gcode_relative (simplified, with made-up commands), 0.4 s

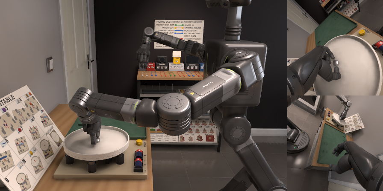R 357 -507 264, 0 0 -100, 32 95 0, 36, tips 15 21 124, 24 72 125, 6 72 125, -10 40 66, -21 39 60. L 543 189 84, -1 0 -100, -1 100 0, 18, tips 17 -23 107, 17 -70 108, 6 -43 71, -10 -41 63, -21 -39 57. Base. Camera 356 1051 524, 1 -96 -28, -100 -1 1

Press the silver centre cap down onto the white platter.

T2 G91 G1 X0.3 Y0.4 Z-3.5 A0.0 B0.0 C0.0 S18.6
T2 M100 (middle) 0.0 -0.1 1.9
T2 M100 (ring) 0.1 0.2 1.5
T2 M100 (little) 0.2 -0.3 1.3
